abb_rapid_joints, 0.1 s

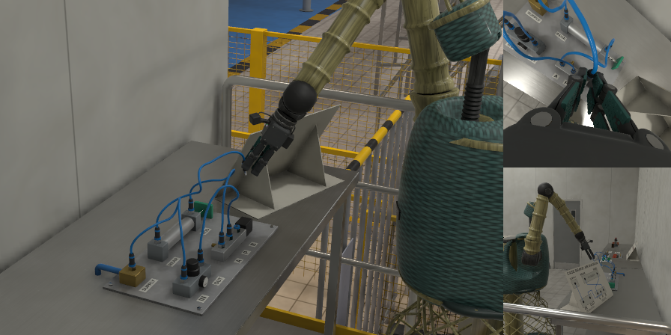R joints 170 6 27 134 -65 -28 81, 585 -74 252, 50 -6 -86, -4 -100 5, 13. Torso joints 638. Base. Camera 526 1764 1036, 3 -92 -40, -100 -5 3
MoveAbsJ [169.7,6.2,27.2,133.5,-65.4,-27.8,81.3], vmax, fine, tool0;
g_MoveTo 12.7;
Set_torso [638.3];
Set_base [0.0,0.0,0.0];

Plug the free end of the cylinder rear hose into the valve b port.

MoveAbsJ [169.6,-1.1,25.8,136.4,-75.1,-24.0,102.2], vmax, fine, tool0;
g_MoveTo 0.0;
